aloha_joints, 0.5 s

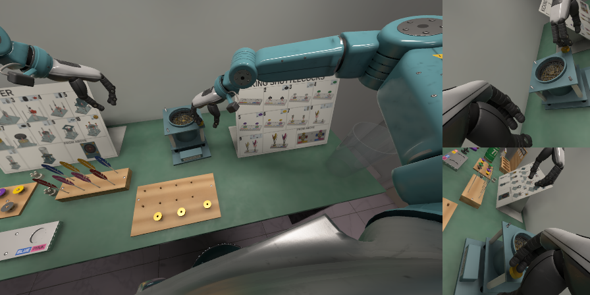R joints 110 41 -108 103 88 -40 12, 535 -98 174, 2 1 -100, 60 80 2, 43, tips 16 14 125, 21 72 125, 4 72 125. L joints 83 29 -44 68 76 -84 -24, 634 189 252, 0 0 -100, -59 80 0, 19, tips 15 -30 125, 21 -64 126, 4 -64 125. Torso joints 267. Base. Head -19 53. Camera 155 -24 534, 57 -20 -80, -33 -95 0
[1.451, 0.507, -0.767, 1.193, 1.328, -1.473, -0.427, 0.20, 0.015, -0.030, 0.125, 0.021, -0.064, 0.126, 0.004, -0.064, 0.125, 1.925, 0.709, -1.889, 1.801, 1.531, -0.693, 0.209, 0.45, 0.016, 0.014, 0.125, 0.021, 0.072, 0.125, 0.004, 0.072, 0.125, 0.267, 0.000, 0.000, 0.000, -0.331, 0.921]

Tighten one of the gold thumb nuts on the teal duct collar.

[1.451, 0.508, -0.767, 1.193, 1.328, -1.474, -0.427, 0.20, 0.015, -0.030, 0.125, 0.021, -0.065, 0.126, 0.004, -0.064, 0.125, 1.788, 0.625, -1.712, 1.521, 1.938, -0.866, -0.540, 0.35, 0.015, 0.022, 0.124, 0.021, 0.070, 0.125, 0.004, 0.070, 0.125, 0.267, 0.000, 0.000, 0.000, -0.329, 0.921]
